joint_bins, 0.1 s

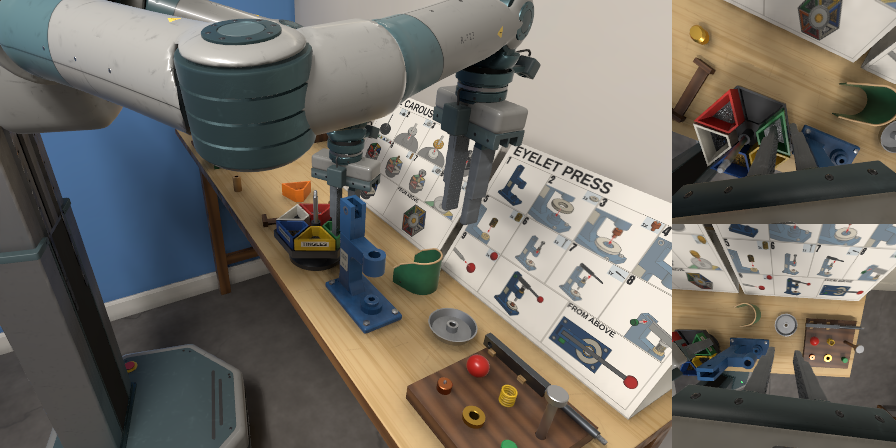R joints 82 54 -76 87 85 -97 22, 650 -421 257, 0 0 -100, 17 -99 0, 35. L joints 75 -7 -97 76 76 -82 132, 539 -178 85, 0 0 -100, 72 -69 0, 23. Torso joints 848. Base. Camera 331 -933 574, 21 83 -52, 97 -24 1

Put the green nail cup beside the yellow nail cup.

128 128 128 128 128 128 128 69 128 128 128 128 128 128 128 42 128 128 128 128
